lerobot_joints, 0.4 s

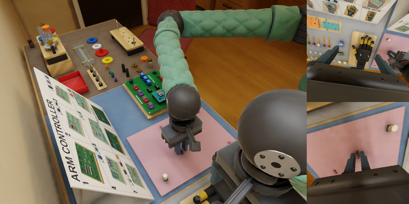R joints 89 39 -85 106 91 -95 -25, 750 -109 23, 0 0 -100, 100 4 0, 16. L joints 105 37 -83 93 -78 104 -122, 805 148 233, 0 0 -100, 0 -100 0, 110. Torso joints 454. Camera 975 213 628, -29 -65 -71, -89 46 -6
{"right_j1.pos": 89.5, "right_j2.pos": 39.0, "right_j3.pos": -84.9, "right_j4.pos": 106.4, "right_j5.pos": 90.5, "right_j6.pos": -94.6, "right_j7.pos": -24.8, "right_grip.pos": 15, "left_j1.pos": 104.5, "left_j2.pos": 37.0, "left_j3.pos": -83.4, "left_j4.pos": 92.9, "left_j5.pos": -77.8, "left_j6.pos": 104.3, "left_j7.pos": -121.9, "left_grip.pos": 100, "t1.pos": 454.3}

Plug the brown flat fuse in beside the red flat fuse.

{"right_j1.pos": 89.5, "right_j2.pos": 39.0, "right_j3.pos": -84.9, "right_j4.pos": 106.3, "right_j5.pos": 90.6, "right_j6.pos": -94.6, "right_j7.pos": -24.8, "right_grip.pos": 0, "left_j1.pos": 104.6, "left_j2.pos": 37.0, "left_j3.pos": -83.4, "left_j4.pos": 92.9, "left_j5.pos": -77.8, "left_j6.pos": 104.3, "left_j7.pos": -121.9, "left_grip.pos": 100, "t1.pos": 454.2}
